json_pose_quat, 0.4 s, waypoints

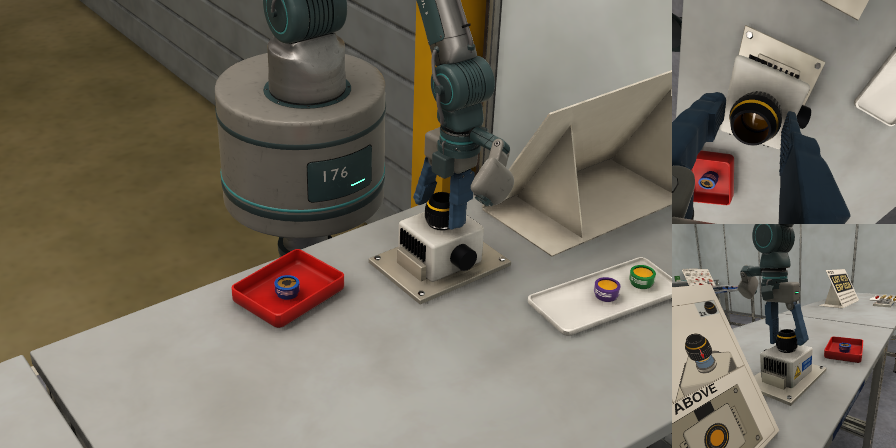R 515 15 111, 0 0 -100, 99 15 0, 68. Base. Camera 1738 -910 1082, -73 42 -54, 50 86 -1
{"arm": {"position": [0.515, 0.015, 0.111], "rotation": [0.000, 0.653, 0.757, -0.001], "gripper": 0.068}, "base": [0.000, 0.000, 0.000]}

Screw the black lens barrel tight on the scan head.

{"arm": {"position": [0.510, 0.028, 0.110], "rotation": [0.001, 0.480, 0.877, -0.003]}}
